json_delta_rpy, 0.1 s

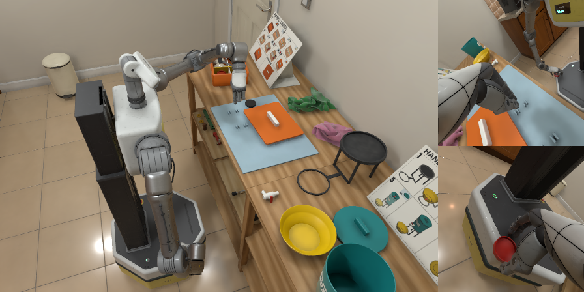R 97 -249 280, -1 1 -100, -61 79 2, 68, tips 12 9 134, 26 93 135, 7 94 136, -11 43 71. L 497 116 994, 0 -4 -100, 23 97 -4, 0, tips 17 -41 135, 19 -54 135, 7 -47 80, -11 -44 71. Base. Camera 83 -1002 1919, 20 66 -72, 96 -28 0

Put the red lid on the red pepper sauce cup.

{"right": {"position": {"x": -0.2, "y": -0.1, "z": -1.5}, "rotation": {"roll": 1.0, "pitch": 0.6, "yaw": -3.6}}}
